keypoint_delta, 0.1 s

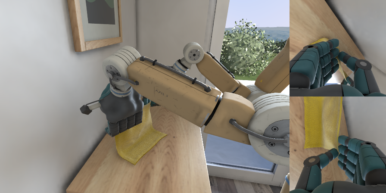R 34 304 700, -57 81 14, -70 -57 43, 0, tips 0 -11 178, 43 12 182, 14 12 182, -14 12 182, -43 12 182. L -95 310 526, -16 86 49, -54 -49 68, 0, tips 0 14 181, 43 -7 184, 14 -7 184, -14 -7 184, -43 -7 184. Camera 1423, 0 38 93, 100 0 0

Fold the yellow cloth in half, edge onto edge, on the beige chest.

R488516511501503497495497501t500502500i500498499m500498499r500498499l500498499 L486516510498500500498500500t500490496i500505498m500505498r500505498l500505498
